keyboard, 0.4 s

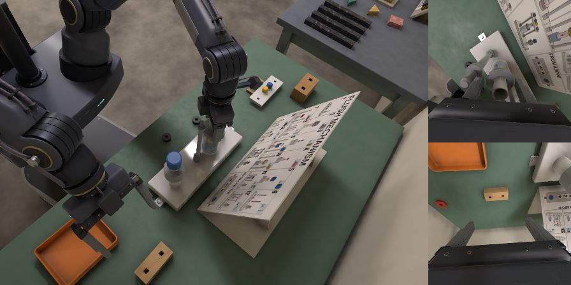R -104 574 140, 44 83 -35, 62 0 78, 110. L 66 616 416, 0 100 0, 26 0 -97, 66. Base. Camera 758, 9 86 51, 99 -11 0

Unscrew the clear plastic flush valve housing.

L> d1 f1 e10 x16
